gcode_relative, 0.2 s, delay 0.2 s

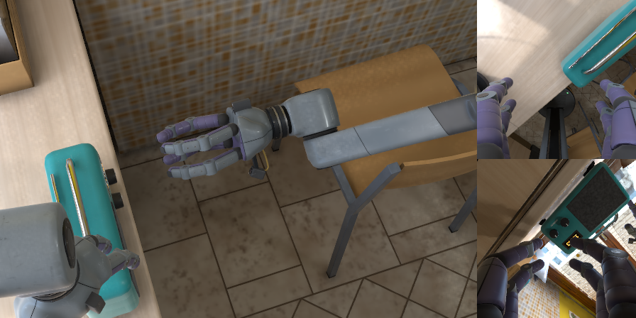R 674 -319 973, 71 71 -3, -48 51 71, 47, tips 22 -33 176, 22 33 176, -22 33 176, -22 -33 176. L 621 -3 1125, 0 0 -100, 0 -100 0, 151, tips 22 88 176, 22 -88 176, -22 -88 176, -22 88 176. Camera 388 82 1961, 16 -40 -90, -89 -44 4

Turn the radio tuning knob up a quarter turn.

T1 G91 G1 X0.0 Y0.0 Z0.0 A0.0 B0.0 C0.0 S47.8
